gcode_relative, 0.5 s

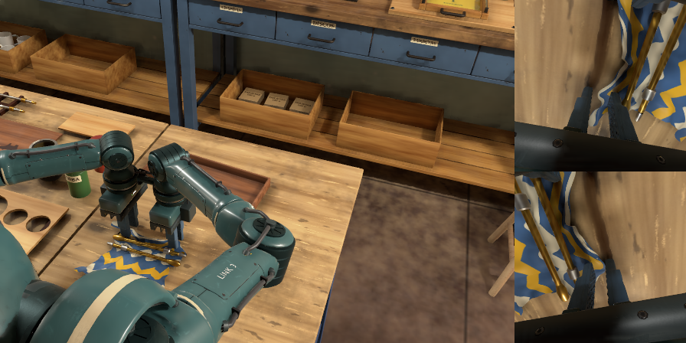R 510 -33 13, 0 0 -100, 100 1 0, 15. L 507 77 13, 0 1 -100, -100 0 0, 22. Base. Camera -148 -415 816, 74 23 -63, 33 -94 4

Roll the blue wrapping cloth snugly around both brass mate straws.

T1 G91 G1 X-3.3 Y0.1 Z0.0 A0.0 B0.0 C0.0 S9.0
T2 G91 G1 X-2.7 Y-0.4 Z0.4 A-0.1 B0.1 C0.2 S9.9
